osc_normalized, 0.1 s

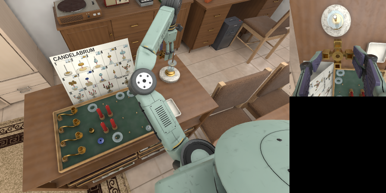R 781 -117 235, -1 -1 -100, -99 -14 1, 68. Base. Camera 211 206 763, 52 -19 -83, -32 -95 2

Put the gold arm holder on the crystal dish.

[0.028, -0.116, 0.028, -0.001, -0.001, -0.017, -0.04, 0.000, 0.000, 0.000]
